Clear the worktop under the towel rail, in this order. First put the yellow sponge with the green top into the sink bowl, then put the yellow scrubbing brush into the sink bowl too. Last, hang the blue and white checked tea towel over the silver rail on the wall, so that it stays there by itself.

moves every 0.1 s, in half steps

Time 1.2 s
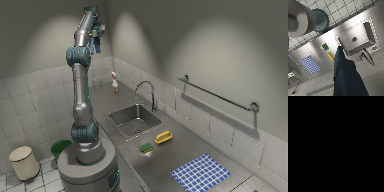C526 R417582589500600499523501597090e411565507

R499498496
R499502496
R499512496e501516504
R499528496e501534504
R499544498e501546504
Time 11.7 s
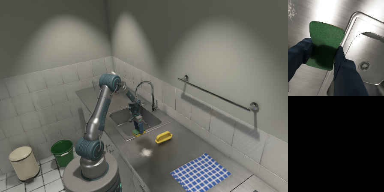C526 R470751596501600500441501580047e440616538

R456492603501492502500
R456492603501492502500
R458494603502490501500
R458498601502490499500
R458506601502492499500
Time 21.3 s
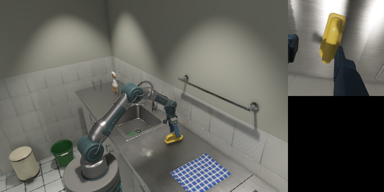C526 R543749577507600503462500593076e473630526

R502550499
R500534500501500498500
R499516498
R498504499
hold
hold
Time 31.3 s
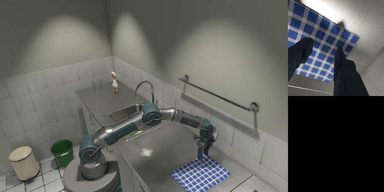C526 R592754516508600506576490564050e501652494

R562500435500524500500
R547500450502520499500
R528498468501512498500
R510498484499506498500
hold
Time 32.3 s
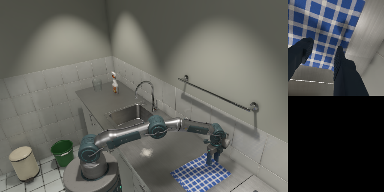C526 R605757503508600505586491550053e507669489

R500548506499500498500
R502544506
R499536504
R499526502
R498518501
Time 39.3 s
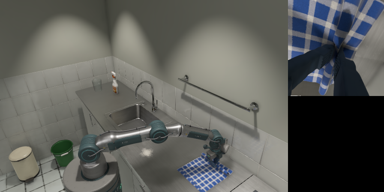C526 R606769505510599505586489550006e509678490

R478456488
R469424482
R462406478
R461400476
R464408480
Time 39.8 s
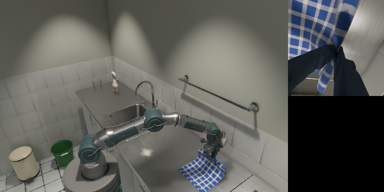C526 R599749501510599505586488550006e503655488

R472424484
R477442486
R485466492
R493484496
hold
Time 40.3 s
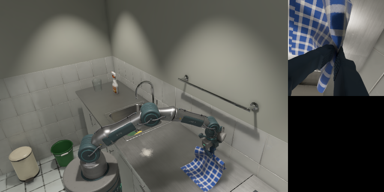C526 R596739499510599505586489550006e499645487

hold
hold
R495494497
R497486497e506502500
R498474499e508492500
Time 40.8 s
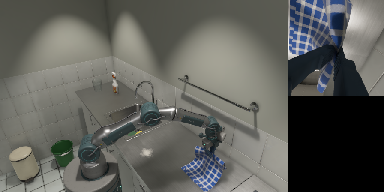C526 R596738499510599505586489550006e499645487

R498462499e508480500
R496456499e506472500
R496446499e506468500
R496450499e506470500
R497454497e506474500
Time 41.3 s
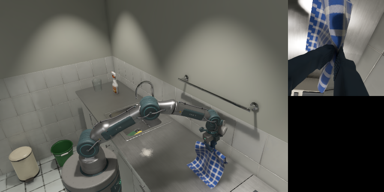C526 R596727499510599505586489550006e498635487

R497464497e508478500
R497464497e508476500
R496460499e508474500
R496460499e506474500
R496460499e508476500
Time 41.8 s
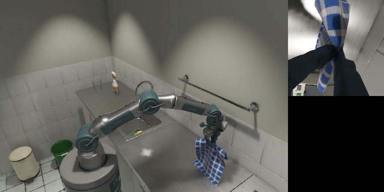C526 R596718499510599505586489550006e498626487

R498460499e508476500
R498458499e508474500
R495460497e508474500
R495460497e506474500
R495462497e508476500
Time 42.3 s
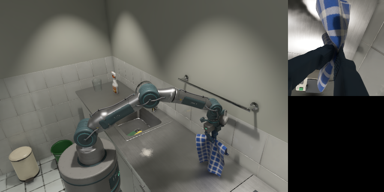C526 R596708499510599505586489550006e498616487

R498460499e508476500
R498460499e508474500
R496454499e508470500
R495456497e506470500
R495458497e508472500
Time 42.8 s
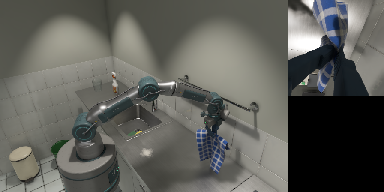C526 R596698499510599505586489550006e498606487

R497458497e508474500
R498456499e508474500
R496456499e508474500
R495460497e508474500
R495458497e508474500
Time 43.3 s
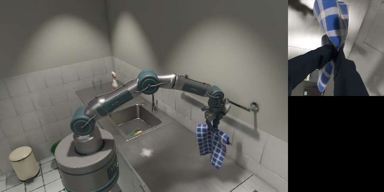C526 R596688499510599505586489550006e498596487

R495460497e508474500
R496460499e508474500
R496464499e508476500
R498470499e511480501
R495480497e512490498
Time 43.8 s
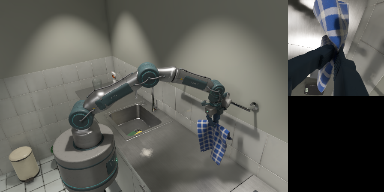C526 R596680499509599505586489550006e498587487

hold
hold
hold
hold
hold
hold
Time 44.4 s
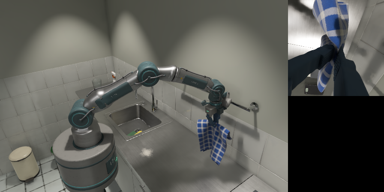C526 R596680499509599505586489550006e499585487

hold
hold
hold
hold
hold
hold
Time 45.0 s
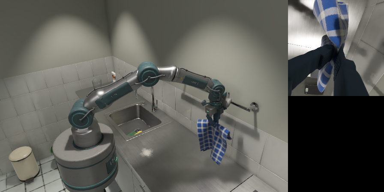C526 R596680499509599505586489550006e499585487

hold
hold
R478478524503500495500
R457460551507500488500
R439440573509502483500
R432438577511502482500
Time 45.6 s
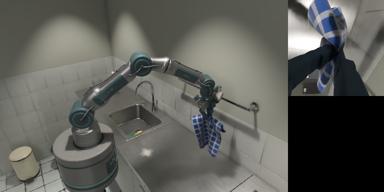C526 R588672510519598509585479548006e490572490

R436438578511502482500
R438440578511500482500
R439438579511502482500
R439436579513502481500
R441430579513502481500
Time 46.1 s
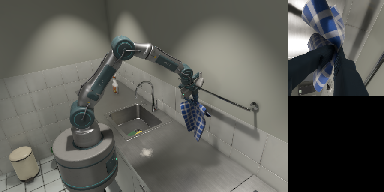C526 R573657531536592518581460544006e470553495

R448424575513500479500
R457414572514500479500
R467408569514500477500
R476400566516500476500
R485396561515500474500
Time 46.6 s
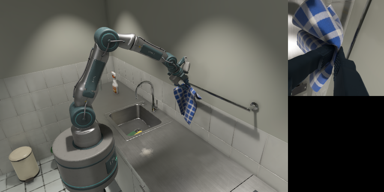C526 R564635549553580528571440537005e452543496

R497390553515500474500
R508386546515500474500
R520384538515500474500
R526382532513500475500
R531384526513500475500
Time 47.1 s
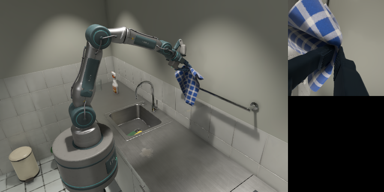C526 R569606560569563536556422529005e443539495

R534382523513500475500
R536384522513498473500
R536384522513498473500
R542388527515500474500
R550396533515500474500
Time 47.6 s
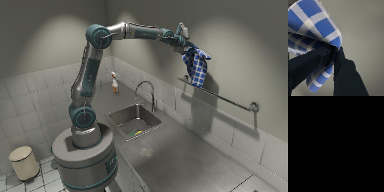C526 R580578567580542543538409520005e443539495

R565418543513500475500
R578448549512498478500
R578488551509498483500
R568524544
R537566526498500501500
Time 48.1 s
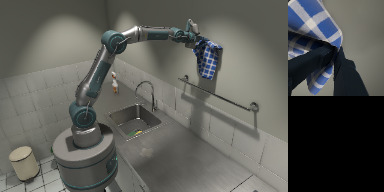C526 R600573579584529546526404514005e458548504

R509596508493500512500
R493612498491500517500
R494616495489500520500
R497618497489500520500
R498618499489500520500
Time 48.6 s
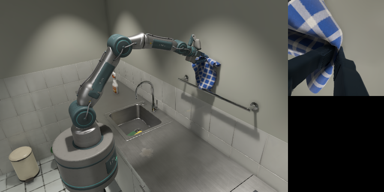C526 R600603579578546542540411522005e465553507

R495616497489500520500
R491616497489500520500
R484612490489500520500
R476604484489500520500
R458584473489500518500
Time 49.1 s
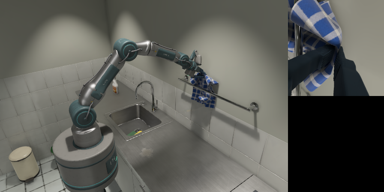C526 R597632577569562537555422529005e471560511

R438566462490500516500
R428548455493502512500
R430544457493502512500
R448556468495500510500
R466570479495500510500
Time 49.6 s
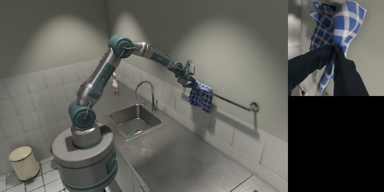C526 R582647568563570533562429533005e466555508

R482566489496500507500
R490546495497500505500
R493524496
R494506495499500502500
hold
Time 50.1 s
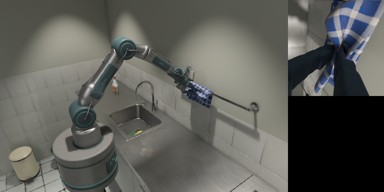C526 R580656567560573532565432534005e469557509

hold
hold
hold
hold
hold
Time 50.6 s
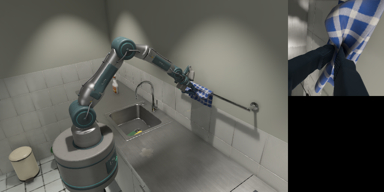C526 R580656567560573532565432535005e469557509

hold
hold
hold
hold
R501474502
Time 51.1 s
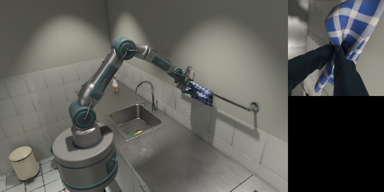C526 R580656567560573532565432534005e469557509

R506454506
R507448508
R504462507
R503478503
R500490500
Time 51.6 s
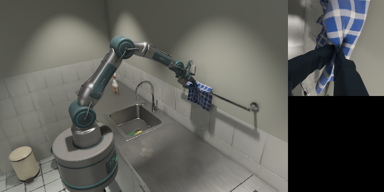C526 R583647569560574532565432535005e468556509

hold
hold
hold
hold
hold
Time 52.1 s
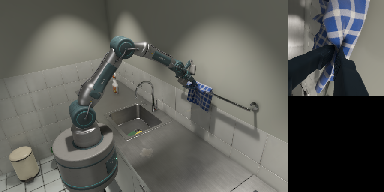C526 R583647569560573532565432534005e468556509

R495496497
hold
hold
hold
hold
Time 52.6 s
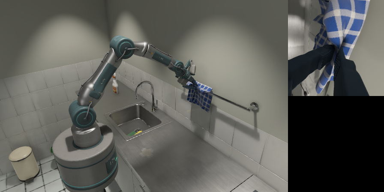C526 R582647569560573532565432534005e468556508

hold
hold
hold
hold
hold
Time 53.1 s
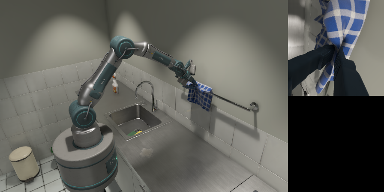C526 R582647569560573532565432534005e468556508

hold
R492508494499500498500
R488518493
R488514493
R493504496500502500500
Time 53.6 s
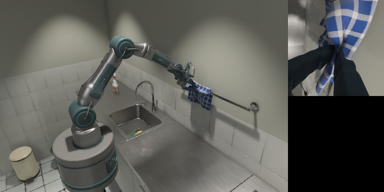C526 R581650568561573532564432535005e467556509

hold
R496498499500500500500
hold
hold
R497496497
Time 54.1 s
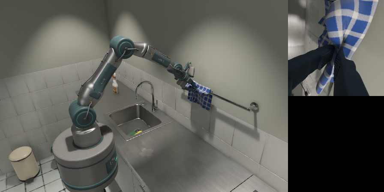C526 R581650568561573532564431534005e467556509

hold
hold
hold
hold
hold
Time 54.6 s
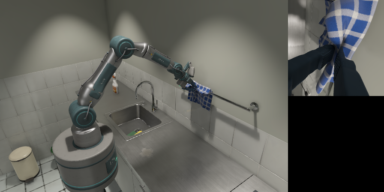C526 R581650568561573532564432534005e467556509

hold
hold
R495496497500500500540
R496496499500500500540
R498496499500500500540
